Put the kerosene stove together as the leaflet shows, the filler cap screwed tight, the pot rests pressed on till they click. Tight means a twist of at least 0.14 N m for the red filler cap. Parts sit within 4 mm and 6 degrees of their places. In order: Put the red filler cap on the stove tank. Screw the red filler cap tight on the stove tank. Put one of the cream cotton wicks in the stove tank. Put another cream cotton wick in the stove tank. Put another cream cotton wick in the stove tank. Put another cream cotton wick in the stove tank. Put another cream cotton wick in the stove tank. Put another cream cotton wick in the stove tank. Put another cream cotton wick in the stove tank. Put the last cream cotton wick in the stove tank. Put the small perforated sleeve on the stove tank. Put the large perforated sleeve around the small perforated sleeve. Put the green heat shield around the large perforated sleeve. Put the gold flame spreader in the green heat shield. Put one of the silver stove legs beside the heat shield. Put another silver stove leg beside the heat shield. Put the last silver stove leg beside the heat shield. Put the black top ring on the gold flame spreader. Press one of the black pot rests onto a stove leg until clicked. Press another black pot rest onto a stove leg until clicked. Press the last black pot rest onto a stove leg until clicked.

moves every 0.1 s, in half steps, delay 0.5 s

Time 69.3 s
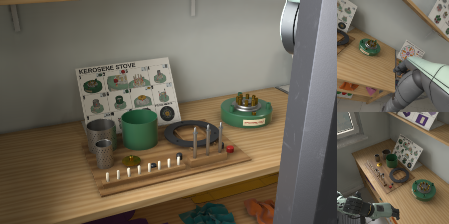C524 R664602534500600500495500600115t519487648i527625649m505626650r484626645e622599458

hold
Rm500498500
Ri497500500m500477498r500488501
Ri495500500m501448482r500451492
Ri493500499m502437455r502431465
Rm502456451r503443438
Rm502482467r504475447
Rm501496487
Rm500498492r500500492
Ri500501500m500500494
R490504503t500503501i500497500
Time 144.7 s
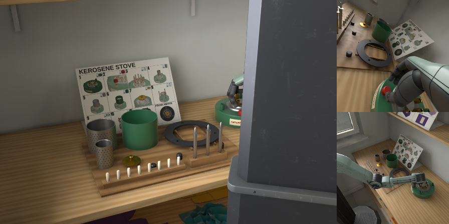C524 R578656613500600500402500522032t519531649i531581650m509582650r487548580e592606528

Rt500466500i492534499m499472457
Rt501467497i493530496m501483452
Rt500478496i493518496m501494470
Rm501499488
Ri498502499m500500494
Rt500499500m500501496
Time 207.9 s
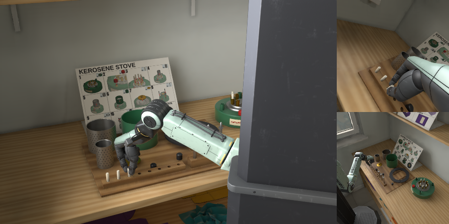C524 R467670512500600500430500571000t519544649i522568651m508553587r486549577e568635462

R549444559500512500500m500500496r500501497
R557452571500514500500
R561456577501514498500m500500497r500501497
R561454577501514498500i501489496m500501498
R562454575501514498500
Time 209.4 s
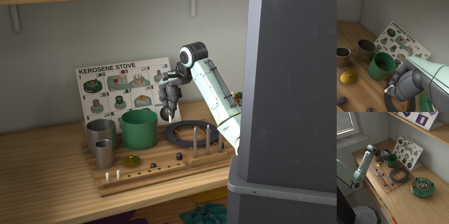C524 R503635556499600500453500588000t519544648i522567651m508554576r486551567e563632476

R568498582502516501500
R567500584502516501500
R567500584503516499500
R569500585503516499500
R570500583501518498500
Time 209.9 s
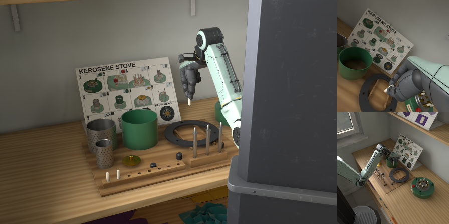C524 R522629578500600499467501594000t519544648i522567651m508554576r486551567e562628491

R568500582501518498500
R567500584503516499500
R567500584503516499500
R569500585503516499500
R567508584503516499500
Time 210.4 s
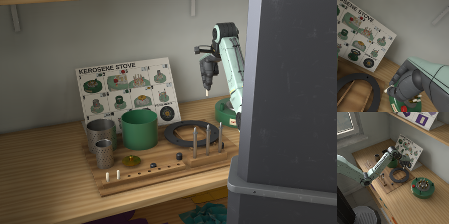C524 R541629601499600499481501598000t519544648i522567651m508554576r486551567e566623504

R566516581503516499500
R564528580503516499500t503511497
R561536577504516500500
R551542564504514500500
R540542551503510499500
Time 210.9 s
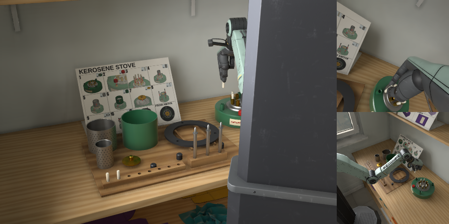C524 R560629624500600499497501600000t519544648i522567651m508554576r486551567e572615519

R521538528
R506530511
R497520501
hold
R498502499503502499500
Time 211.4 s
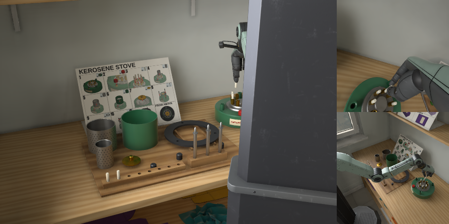C524 R577638644499600499510502599000t520544649i522567651m508554576r486551567e577604531

hold
hold
R500504500502500501500
R500512500504500500500
R500516500504500500500
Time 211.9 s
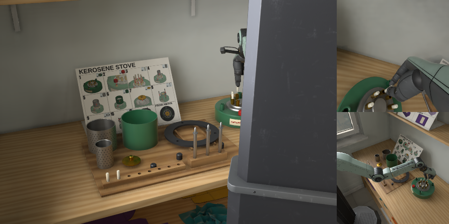C524 R579644647500600500512500599000t520544649i522567651m508554576r486551567e578603532

R498520499
R500524500
R501528498
R501528498
R499522497
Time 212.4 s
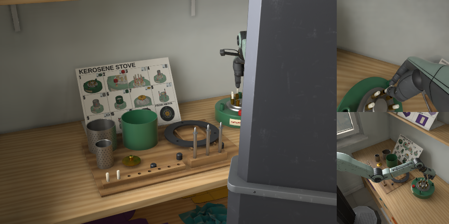C524 R579646647500600502512498599000t520544649i522567651m508554576r486551567e578604531

R501512498
hold
R500500500
hold
Rt501508498i501492497
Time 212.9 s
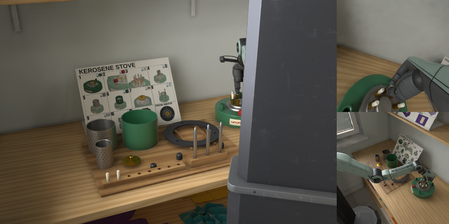C524 R579652647500600502512498599000t520544649i522567651m508554576r486551567e578606530

Rt500503499i500497499
Rt500499500i500501500
hold
Ri500501500
Rt501499500i500501500
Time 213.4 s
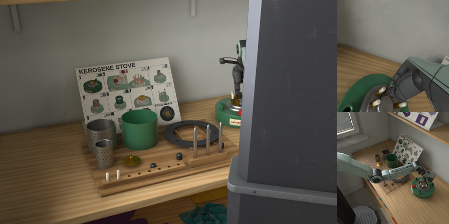C524 R578654647500600503512497599000t520544649i522567651m508554576r486551567e578606529

Rt500497500i499503500
Rt500495500i499506500m500499503r500499503
Ri499504500m500499504r500497507
Rt500499500m500499509r500497508
Rm500499505r500499507
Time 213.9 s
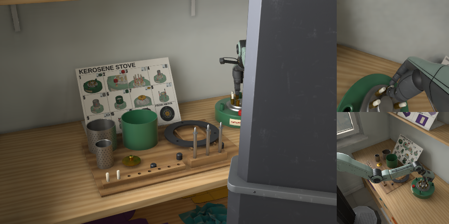C524 R578653647500600503512497599001t520542649i522570651m508554576r486551567e578606529

Rr500500505
R500496500m500500503
R500480500r500500502
R496460494500498500500t499500500
R478450474500494500500t499499500m500500503
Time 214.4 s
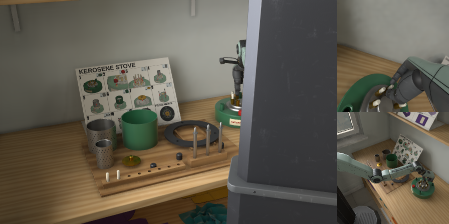C524 R578653647500600503512497599006t520538649i521574651m508553583r487548575e578606529

R457450452499490502500
R442456435497488501500
R433462425498486499500
R431474420498484499500
R429482419497482501500
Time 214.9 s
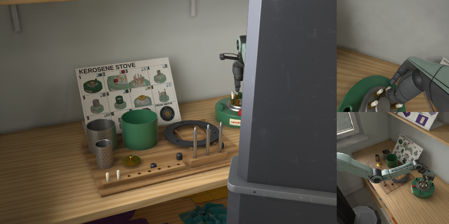C524 R578647646500600503511497599006t520538649i521574651m508553587r486548580e578606529

R428492417496482500500
R428498417496482500500
R426502418497482501500
R426502418498484499500
R426502416498484499500
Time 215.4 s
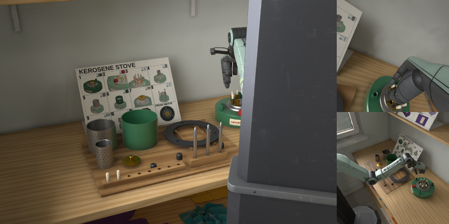C524 R561637627500600504499496600007t519537649i521574651m508552589r486548580e573615518

R426502416497482501500
R428502417496482500500
R428502418496482500500
R426502418497482501500
R426502416497484501500
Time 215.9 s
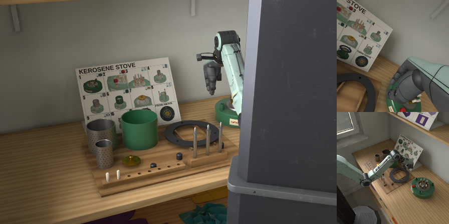C524 R541636604500600503483497598007t519537649i521574651m508552589r486548580e568624503

R428502417497484501500
R428506417498482499500
R428512417498482499500
R428516418497484501500
R429524419497484501500
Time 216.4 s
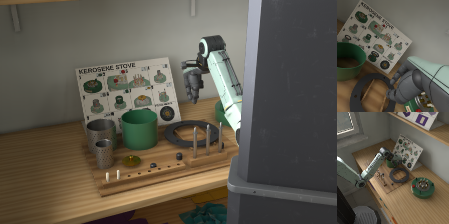C524 R521636581500600502467498594007t519537649i521574651m508552589r486548580e564629490

R429530419497482501500
R431530422497484501500
R431532422497484501500
R433532421499484502500
R433532421499484502500
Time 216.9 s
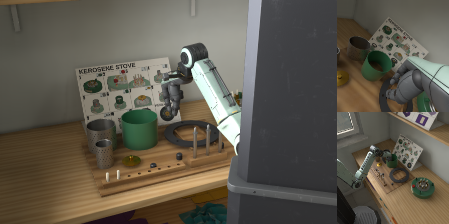C524 R502639559500600502453499588007t519537649i521574651m508552589r486548580e562632479

R431532420497484501500
R431532422497484501500
R431532422499484502500
R432532424499484502500
R441530433497486501500
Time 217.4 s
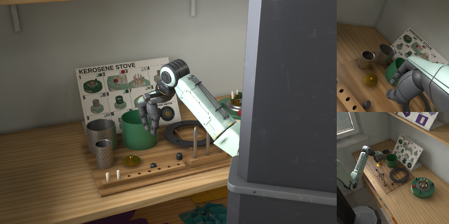C524 R483648537500600501440499580007t519537649i521574651m508552589r486548580e563633469

R454530444497488501500
R472530467499492502500
R489528489
R498516499
R500504500
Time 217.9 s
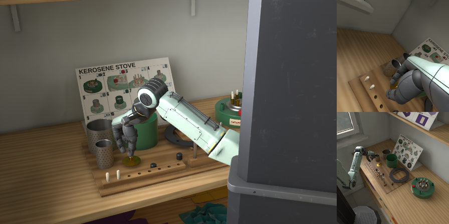C524 R464656515501600501429500570007t519537649i521574651m508552589r486548580e561633465

hold
hold
R500518500
R501534498
R501536498
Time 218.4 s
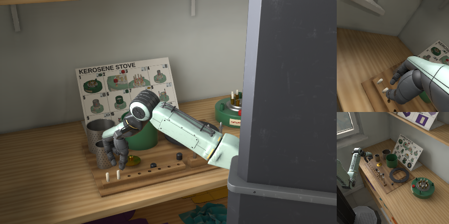C524 R459663509500600500426500567007t519537649i521574651m508552589r486548580e560633464

R501526498
R501516498
hold
hold
Rt500503500i500496500
Rt500507500i501493500
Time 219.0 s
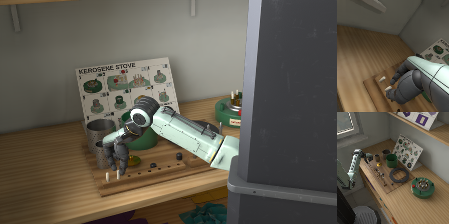C524 R459668509500600500426500567007t519537649i521574651m508552589r486548580e562634463

Ri501493500
Rt500506500i501493500
Rt500502499i500496499
Rt501506498i501493497m500500499r500500499
Rt501510496i502490495m500500496r500500496
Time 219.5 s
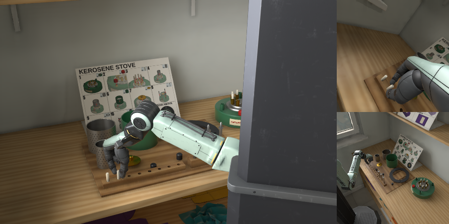C524 R459670508500600500426500567004t519539649i521572651m508552589r486548580e563634463

Rt502514495i502492496
R502496501i502491496m500500496r500500496
R500478500t501510497m500500496r500500497
R503460503i501488496m500500496r500500497
R518448520500504500500m500500496r500501497
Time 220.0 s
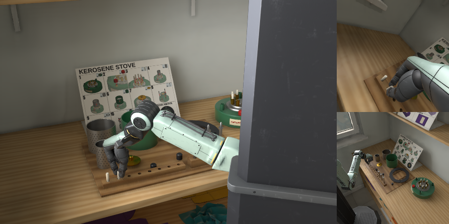C524 R459670509500600500426500567000t519541649i522565651m508552588r486549579e563634463

R536444539500510500500
R553446556498512499500m500500496r500501497
R564454570499516497500
R569458574501516498500m500501497r500501497
R569458574501516498500
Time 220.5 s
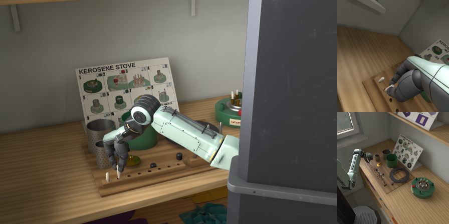C524 R459664509500600500426500567000t519544648i522568651m508553581r487549573e562634463

R567458573501518498500
R567458573501518498500
R567458573501516498500
R568458576501516498500t502509498r500501499
R568458576501518498500
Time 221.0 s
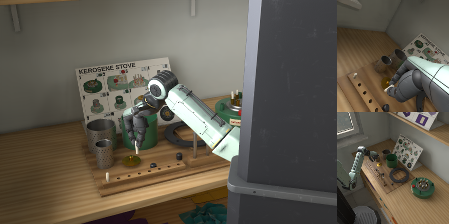C524 R475651526499600500436500577000t519544648i522568651m508553576r486550569e563634466

R567458575501518498500
R568462576501516498500
R570466576501516498500
R572474577501518498500
R571482579501518498500
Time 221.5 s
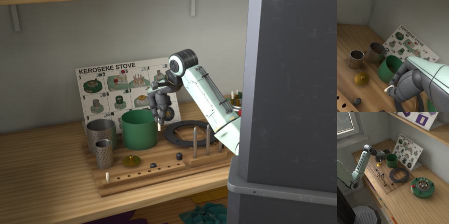C524 R494639547499600500449500586000t519544648i522567651m508554576r486551567e562633472

R571490579501518498500
R574496578501518498500
R574498578503520499500
R573500580503520499500
R573500580503518499500
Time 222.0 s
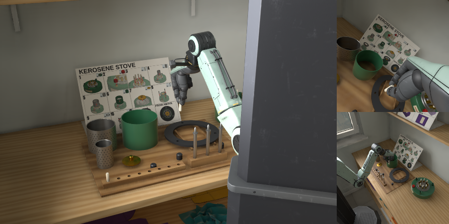C524 R513630568499600499463500593000t519544649i522567651m508554576r486552567e561630485

R573500580503518499500
R573500580503518499500
R571500579500518500500
R571500579500518500500
R573500580503518499500
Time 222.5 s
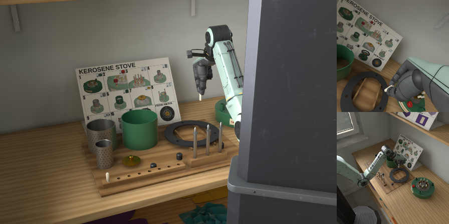C524 R534629589500600499480501598000t519544649i522567651m508554576r486552567e564627496

R573500580503518499500
R571502579503518499500
R571508579503518499500
R571518579503518499500
R568528576503518499500
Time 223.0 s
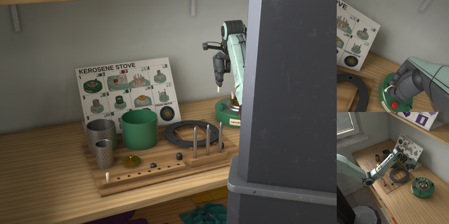C524 R554629611499600499497501600000t519544649i522567651m508554576r486552567e569620510

R565536572503518499500
R555540561504514500500
R543540548505510498500
R525536528503508497500
R509528510503504499500
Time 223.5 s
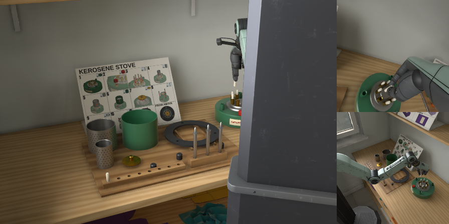C524 R574632633499600498514502599000t519544649i522567651m508554576r486552567e576611524

R499518502
hold
hold
hold
R497506501
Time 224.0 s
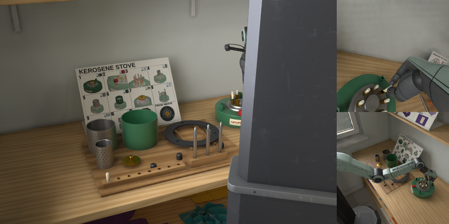C524 R587642646500600499524501597000t519544649i522567651m508554576r486552567e580603532

R499512502
R500516500
R500518500
R500524500
R500528500
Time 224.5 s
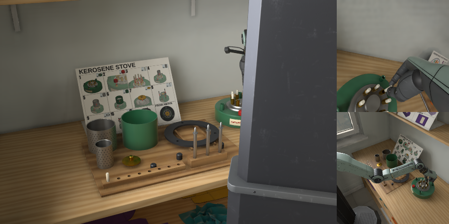C524 R587644646500600500524500597000t519544649i522567651m508554576r486552567e580604531

R498528499
R498522499
R499514497
R500504500
R500500500
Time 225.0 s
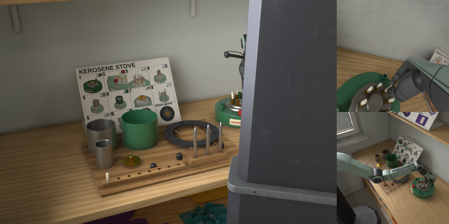C524 R586650646500600500524500597000t519544649i522567651m508554576r486552567e580604531

hold
Rt501508498i501492497
Rt500503499i500497499
Rt500499500i500501500
hold
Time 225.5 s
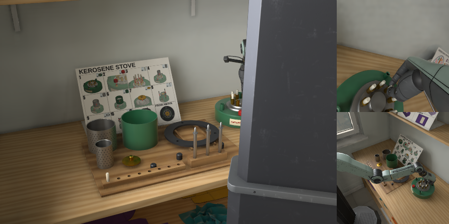C524 R586653646500600500524500597000t519544649i522567651m508554576r486552567e580605530

Rt500499500i500501500
hold
Rt500497500i499503500
Rt500495500i499506500m500499503r500499504
Rt500496500i499505500m500500505r500499506
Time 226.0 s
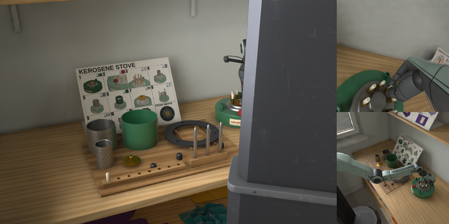C524 R586653646500600500524500597000t519542649i522569651m508554576r486552567e580605530

Rt501499500m500497507r500499506
Rm500499508r500499506
Rt500501500m500501505r500499506
R500496500m499502504r500498505
R500478500m499500503r500499503
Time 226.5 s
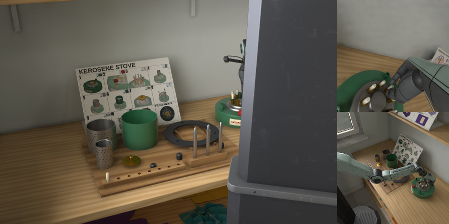C524 R586653646500600500524500597006t519538649i521573651m508553578r486551569e580605530

R495460496500498500500m500500502
R476452475500494500500t500499500m500500502
R455452451500490500500
R438456436500486500500
R429462430498482499500
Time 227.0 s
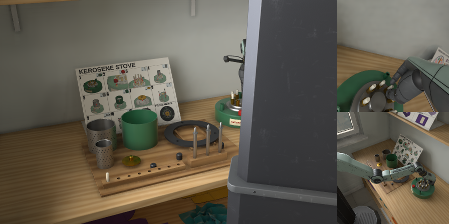C524 R586653646500600500524500597006t519538649i521575651m508553587r487548579e580605530

R427472425497482501500
R425482424497482501500
R422492421497482501500
R422496421497482501500
R422500421497480501500
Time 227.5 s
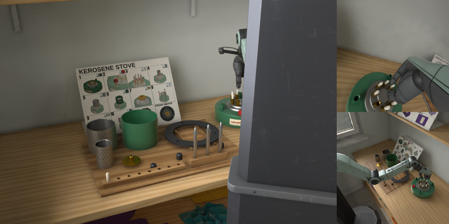C524 R576640635500600501516499599007t519537649i521575651m508553590r487548580e577611524

R422502421497480501500
R424502421497482501500
R422502421497482501500
R422502421497480501500
R422500421498480499500
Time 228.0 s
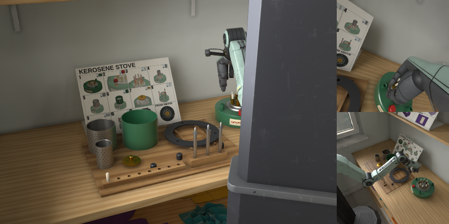C524 R555636614500600502499498600007t519537649i521575651m508553590r487548580e571621510

R422500421498482499500
R422502421497482501500
R422502421497480501500
R424502421497480501500
R422504421497482501500
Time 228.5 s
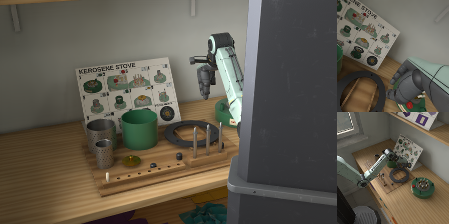C524 R534636592500600501481499598007t519537649i521575651m508553590r487548580e566627496

R422508421497482501500
R423516423497482501500
R425520424497482501500
R426524422499480502500
R426528422499482502500
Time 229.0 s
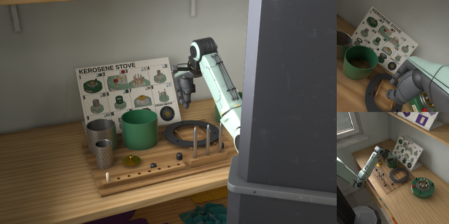C524 R513636570500600501464499593007t519537649i521575651m508553590r487548580e563630484

R425530424499482502500
R427532425497482501500
R427532425497482501500
R426530427499482502500
R427528425499482502500
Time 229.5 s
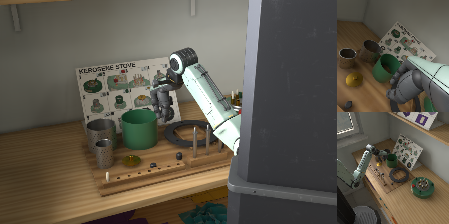C524 R492641549500600501449500586007t519537649i521575651m508553590r487548580e561632475

R427530425499482502500
R427530425499482502500
R428530427499482502500
R436528435499484502500
R448528446499488502500
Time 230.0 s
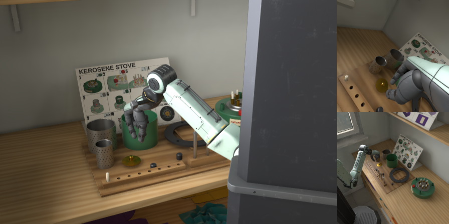C524 R472650528501600500435500576007t519537649i521575651m508553590r487548580e560633469

R468528467499492502500
R487526488
R498516499
hold
R500500500
